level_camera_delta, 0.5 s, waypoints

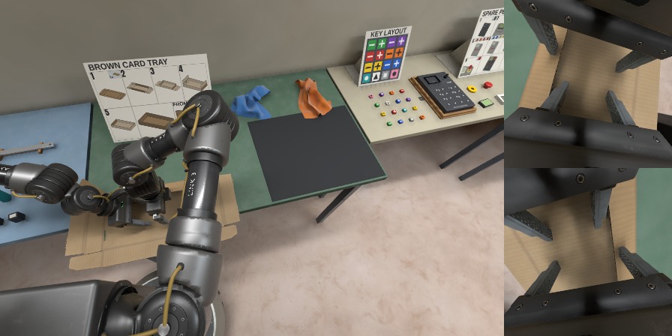R -272 798 284, -1 100 5, -21 -5 98, 109. L -329 808 260, 54 83 12, 22 0 -98, 69. Base. Camera 1606, 4 88 48, 100 -4 0

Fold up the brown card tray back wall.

R501508496494499499499 L498507503499499501501 B500500500
